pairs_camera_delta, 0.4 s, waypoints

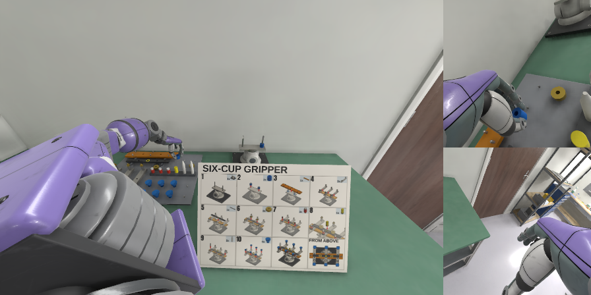R 401 108 -94, 0 85 52, 89 -24 39, 96, tips 15 -12 123, 21 106 124, 4 106 125, -13 107 122. L -239 45 798, 1 84 54, -57 45 -68, 13, tips 16 -34 124, 24 -61 125, 6 -63 126, -10 -41 59. Base. Head 63 32. Camera 518, 0 -85 -52

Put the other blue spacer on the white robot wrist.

L: position x=+0 y=-3 z=-1 rotation rx=+0.0 ry=+0.0 rz=+0.0 grip=-13 thumb thumb_x=+1 thumb_y=-14 thumb_z=-5 index index_x=-1 index_y=+7 index_z=-2 middle middle_x=+0 middle_y=+9 middle_z=-4 ring ring_x=+0 ring_y=-1 ring_z=-2 | base forward=+0 left=+0 turn_left=+0.0 | head pan=-0.1 tilt=+0.0
